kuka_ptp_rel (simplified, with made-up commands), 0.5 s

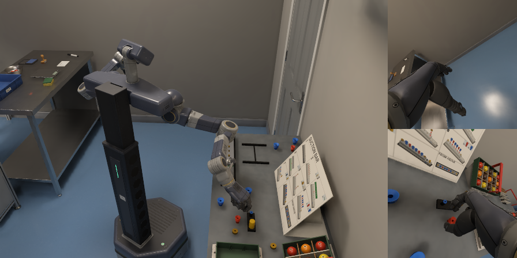R joints 71 73 85 85 -38 -80 -70, -62 -694 924, 1 1 -100, 6 -100 -1, 37, tips 15 21 124, 23 73 125, 6 73 125, -10 40 66, -21 39 60. L joints 84 76 -60 109 56 -98 43, 425 449 1072, 0 -1 -100, -82 -57 0, 96, tips 15 12 123, 21 -106 124, 4 -106 125, -13 -107 122, -28 -104 102. Torso joints 577. Base. Camera -975 -1102 2023, 67 48 -56, 57 -82 -2

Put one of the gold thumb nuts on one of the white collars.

R: PTP_REL {A1 15.54, A2 0.31, A3 -1.15, A4 -17.38, A5 -0.04, A6 6.29, A7 1.24}
L: PTP_REL {A1 -0.09, A2 0.01, A3 -0.06, A4 -0.10, A5 -0.05, A6 0.04, A7 0.01}
